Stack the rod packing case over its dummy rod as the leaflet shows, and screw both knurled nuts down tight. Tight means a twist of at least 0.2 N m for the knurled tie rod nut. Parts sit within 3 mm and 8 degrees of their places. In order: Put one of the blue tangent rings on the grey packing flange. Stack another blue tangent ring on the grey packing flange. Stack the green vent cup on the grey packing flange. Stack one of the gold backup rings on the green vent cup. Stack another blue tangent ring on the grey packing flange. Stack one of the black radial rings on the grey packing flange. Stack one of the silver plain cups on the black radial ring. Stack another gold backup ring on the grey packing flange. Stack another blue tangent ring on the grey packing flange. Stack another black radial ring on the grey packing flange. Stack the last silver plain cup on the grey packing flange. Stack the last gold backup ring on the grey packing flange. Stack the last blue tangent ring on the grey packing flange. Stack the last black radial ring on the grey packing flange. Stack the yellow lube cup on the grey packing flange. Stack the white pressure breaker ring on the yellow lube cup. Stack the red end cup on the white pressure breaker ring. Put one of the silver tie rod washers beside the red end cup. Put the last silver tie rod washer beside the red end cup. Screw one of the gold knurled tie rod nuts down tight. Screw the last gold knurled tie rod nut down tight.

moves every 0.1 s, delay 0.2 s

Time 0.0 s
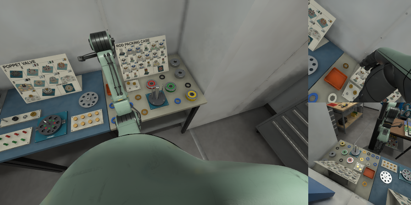C558 R434636391500600500465500594115t519487648i527625649m505626650r484626645e471641309 E480558

hold
R499502497500499500500
R498505491500498500500
R497510483500496500500
R495515475500494500500
R494521466500491500500
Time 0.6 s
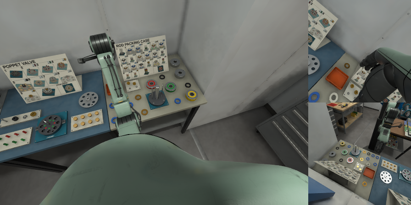C558 R434638388500600500462500593115t519487648i527625649m505626650r484626645e471642307 E480558

R493526457500489500500
R492529453499489500500
R491530453499488500500
R490531454499488500500
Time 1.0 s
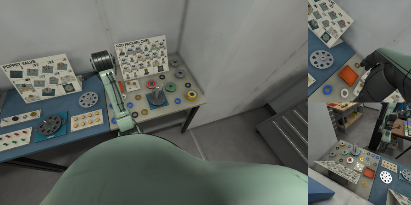C558 R431648372500600501450499586115t519487648i527625649m505626650r484626645e474651295 E480558

R490530455499488500500
R492526459499489500500
R493523465499491500500
R495518474499493500500
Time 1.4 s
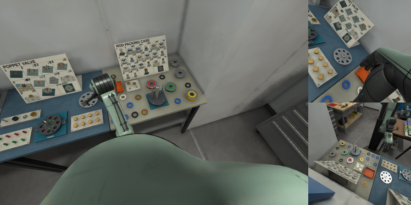C558 R427661352500600501435500576115t519487648i527625649m505626650r484626645e479661277 E480558

R497511483499495500500
R498506491
hold
hold
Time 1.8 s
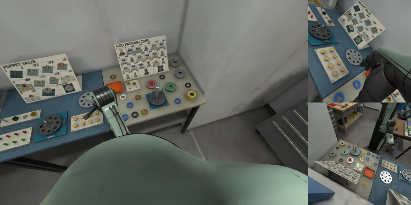C558 R425668341500600500428500569115t519487648i527625649m505626650r484626645e483665266 E480558

hold
B500500499
B500500495
B500500489
R500500500 B500500483
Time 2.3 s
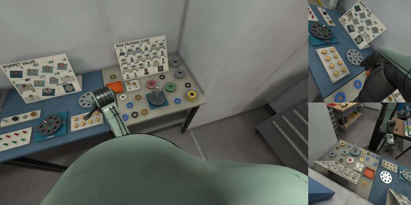C558 R425668341500600500428500569115t519487648i527625649m505626650r484626645e483665266 E480558

B500500477
R501500500 B500500472
B500500468
B500500464
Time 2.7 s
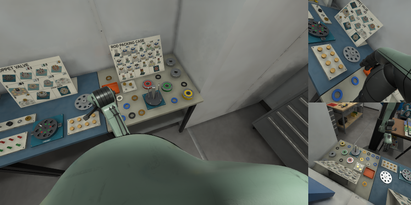C558 R425668341500600500428500570115t519487648i527625649m505626650r484626645e484665266 E480558

B500500459
B500500454
R501500501 B500500450
B500500447
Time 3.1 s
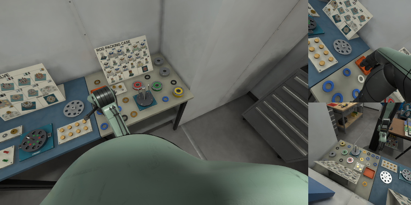C558 R425668341500600500428500570115t519487648i527625649m505626650r484626645e484665266 E480558

B500500444
B500500441
B500500438
B500500435
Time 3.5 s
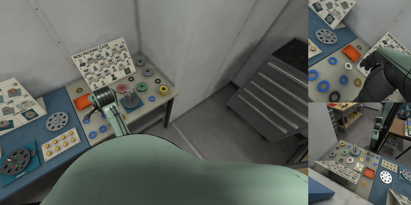C558 R425668342500600500428500569115t519487648i527625649m505626650r484626645e484665267 E480558

B500500434
B500500432
B500500431
B500500431
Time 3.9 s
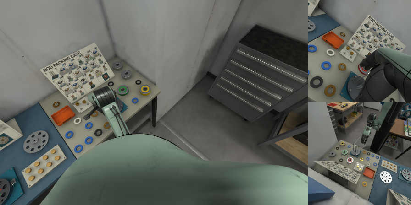C558 R425668342500600500428500569115t519487648i527625649m505626650r484626645e484665267 E480558

B500500431
B500500431
B500500432
B500500433
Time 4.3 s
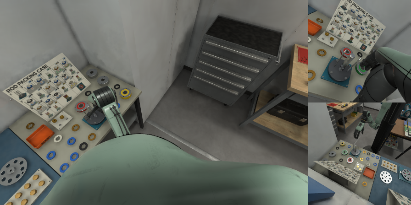C558 R425668342500600500428500569115t519487648i527625649m505626650r484626645e483665266 E480558

B500500435
B500500437
B500500439
B500500441
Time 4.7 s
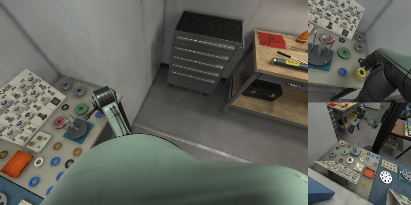C558 R425668342500600500428500569115t519487648i527625649m505626650r484626645e484665267 E480558

B500500445
B500500448
B500500452
B500500456
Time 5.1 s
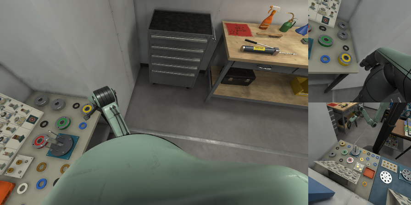C558 R425668342500600500428500569115t519487648i527625649m505626650r484626645e483665266 E480558

B500500461
B500500466
R499500499 B500500470
B500500475
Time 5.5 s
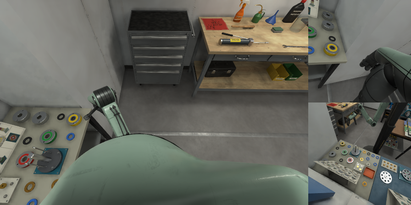C558 R425668342500600500428500569115t519487648i527625649m505626650r484626645e484665266 E480558

B500500481
B500500486
R499500500 B500500491
hold
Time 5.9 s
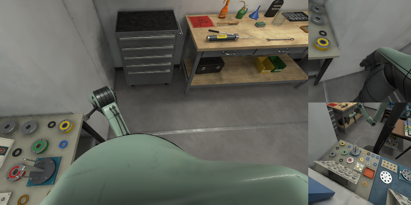C558 R425668341500600500428500569115t519487648i527625649m505626650r484626645e483665266 E480558

B503500505
B508500514
B514500523
R499501501 B520501531
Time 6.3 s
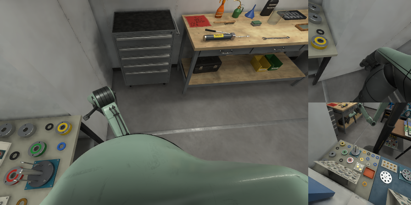C558 R425668342500600500428500569115t519487648i527625649m505626650r484626645e482665267 E480558

B525501540
B529501546
R499500500 B533502552
B536502557
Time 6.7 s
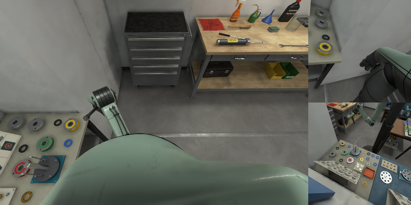C558 R425668341500600500428500570115t519487648i527625649m505626650r484626645e482665267 E480558

B539502559
B541502562
B541502564
R499500500 B540503565
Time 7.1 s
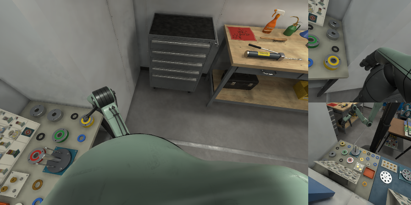C558 R425668341500600500428500570115t519487648i527625649m505626650r484626645e481665268 E480558

B539503563
B537502557
B535502552
B531502549
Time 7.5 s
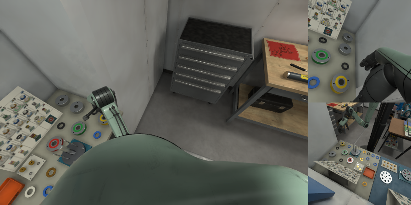C558 R425668341501600500428501570115t519487648i527625649m505626650r484626645e481665267 E480558

B527501542
B522501533
B517501527
B511501518
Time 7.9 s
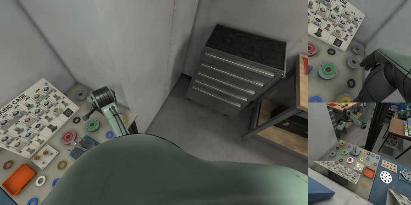C558 R425668341501600500428501570115t519487648i527625649m505626650r484626645e482665266 E480558

R502499500 B505501508
hold
hold
hold
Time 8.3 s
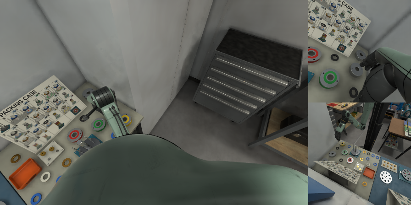C558 R425668341501600500428501570115t519487648i527625649m505626650r484626645e483665266 E480558

hold
hold
hold
hold
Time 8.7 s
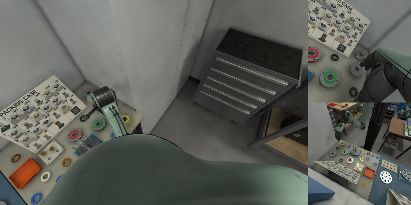C558 R425668341500600500428500569115t519487648i527625649m505626650r484626645e483665266 E480558

B500500500
E511500
E535500
E568500
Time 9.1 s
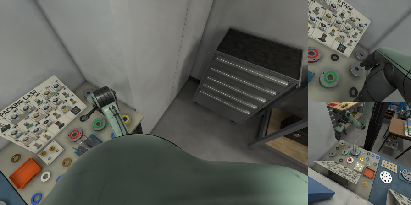C558 R425668342500600500428500570115t519487648i527625649m505626650r484626645e483665266 E480558

E600500
E623500
E633500
E629500
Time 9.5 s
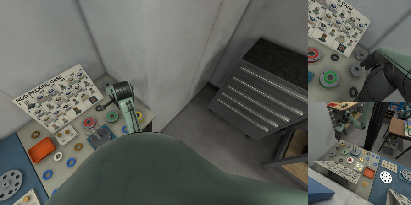C558 R461668359500600500453500588115t519487648i527625649m505626650r484626645e494665270 E497558

E610500
E579500
hold
hold
